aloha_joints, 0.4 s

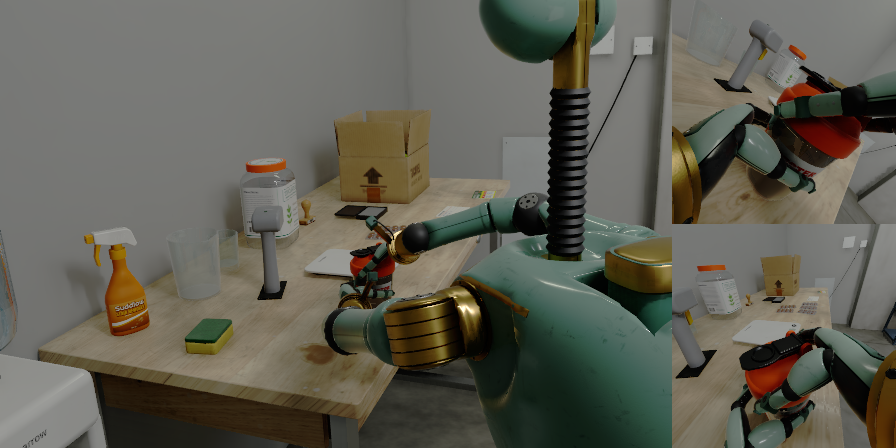R joints 102 -4 55 52 56 48 -30, 625 3 106, 58 48 -66, 66 -75 4, 81, tips 12 -5 104, 19 97 99, 4 96 103. L joints 68 8 88 36 97 -13 -111, 634 0 52, 43 -89 -17, -90 -44 0, 75, tips 12 8 104, 17 -82 106, 4 -77 105. Torso joints 677. Camera -534 519 575, 90 -34 -28, -38 -92 -7
[1.193, 0.142, 1.533, 0.635, 1.692, -0.226, -1.940, 0.93, 0.012, 0.008, 0.104, 0.017, -0.082, 0.106, 0.004, -0.077, 0.105, 1.780, -0.073, 0.964, 0.914, 0.984, 0.835, -0.531, 1.00, 0.012, -0.005, 0.104, 0.019, 0.097, 0.099, 0.004, 0.096, 0.103, 0.677]

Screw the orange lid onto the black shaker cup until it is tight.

[1.195, 0.125, 1.522, 0.609, 1.670, -0.229, -1.907, 0.74, 0.014, -0.024, 0.106, 0.017, -0.063, 0.108, 0.004, -0.066, 0.104, 1.710, -0.234, 0.975, 0.666, 1.067, 0.982, -0.555, 0.92, 0.012, 0.023, 0.106, 0.017, 0.082, 0.104, 0.004, 0.078, 0.105, 0.677]
